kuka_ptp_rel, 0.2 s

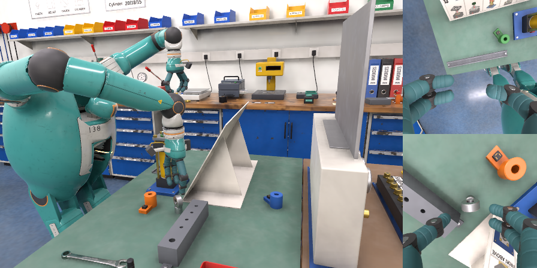R joints 99 47 -100 85 102 -67 -81, 512 -148 93, 0 0 -100, -71 71 0, 56, tips 0 -37 145, 12 36 146, -12 36 146. L joints 122 92 -94 126 -63 88 -49, 331 277 307, 0 0 -100, -25 -97 0, 41, tips 0 30 129, 12 -28 130, -12 -28 130. Torso joints 483. Base. Camera 850 -850 457, -33 91 -26, 94 33 -4

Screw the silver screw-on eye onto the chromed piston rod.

R: PTP_REL {A1 -0.90, A2 -0.48, A3 0.04, A4 -0.51, A5 -0.67, A6 0.46, A7 -2.41}
R: GRIP(55.9)
L: PTP_REL {A1 -0.03, A2 -0.08, A3 -0.02, A4 -0.09, A5 -0.01, A6 -0.01, A7 -0.02}
L: GRIP(41.3)
